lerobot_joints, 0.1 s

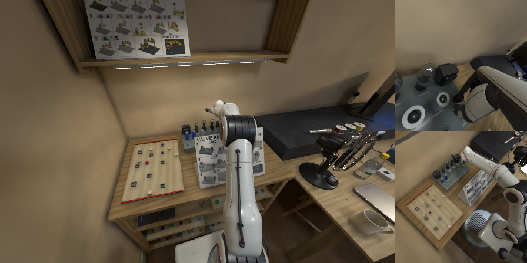R joints 17 40 73 -50 53 51, 764 -296 909, -2 0 -100, 49 -87 -1, 13, tips 21 45 177, 21 98 179, 9 61 105, -14 57 94, -30 55 85. Torso joints 465. Base. Camera 26 132 1545, 77 -21 -61, -27 -96 0
{"j1.pos": 16.9, "j2.pos": 40.3, "j3.pos": 73.0, "j4.pos": -50.3, "j5.pos": 52.6, "j6.pos": 51.0, "grip.pos": 9, "thumb_x.pos": 21.5, "thumb_y.pos": 45.4, "thumb_z.pos": 176.6, "index_x.pos": 21.1, "index_y.pos": 97.5, "index_z.pos": 178.5, "middle_x.pos": 9.4, "middle_y.pos": 61.4, "middle_z.pos": 105.0, "ring_x.pos": -14.2, "ring_y.pos": 56.9, "ring_z.pos": 93.8, "little_x.pos": -30.2, "little_y.pos": 55.3, "little_z.pos": 84.6, "t1.pos": 464.6, "forward.pos": 0.0, "left.pos": 0.0, "turn_left.pos": 0.0}

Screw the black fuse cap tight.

{"j1.pos": 16.9, "j2.pos": 40.3, "j3.pos": 73.1, "j4.pos": -50.1, "j5.pos": 52.6, "j6.pos": 51.0, "grip.pos": 6, "thumb_x.pos": 21.5, "thumb_y.pos": 49.4, "thumb_z.pos": 176.6, "index_x.pos": 21.1, "index_y.pos": 95.2, "index_z.pos": 178.4, "middle_x.pos": 9.3, "middle_y.pos": 61.7, "middle_z.pos": 105.2, "ring_x.pos": -14.2, "ring_y.pos": 57.2, "ring_z.pos": 93.8, "little_x.pos": -29.5, "little_y.pos": 55.6, "little_z.pos": 84.1, "t1.pos": 464.6, "forward.pos": -0.1, "left.pos": -0.1, "turn_left.pos": 0.0}
